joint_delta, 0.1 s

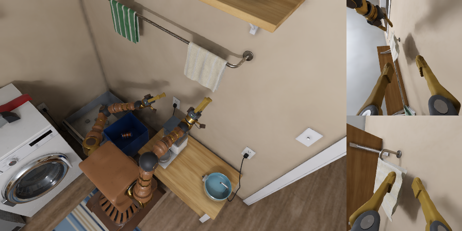R joints 168 -4 3 94 -164 -66 83, 565 -236 1181, 66 -17 73, 74 0 -67, 40. L joints 77 41 122 105 -88 17 31, 535 78 992, 41 -64 65, 88 7 -48, 54. Torso joints 15. Camera -89 -499 1998, 46 34 -82, 65 -76 5

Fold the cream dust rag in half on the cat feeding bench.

R499500500501499498501500 L579420483451704563310498 T501
